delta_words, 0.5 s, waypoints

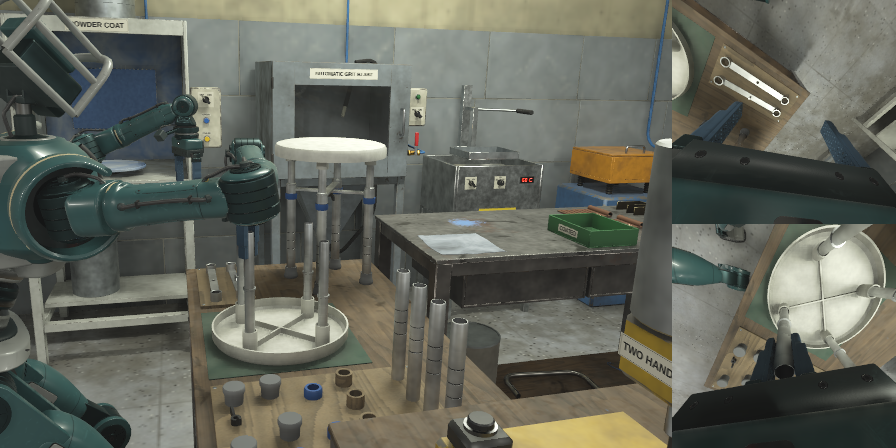R -177 376 1216, 0 100 0, 50 0 87, 21. L -412 314 1681, 0 100 0, -59 0 81, 110. Base. Camera 607, 1 25 97, 100 -2 0

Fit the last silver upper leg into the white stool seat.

R down 22 tipaway 0 close 21 L right 0 B500500500
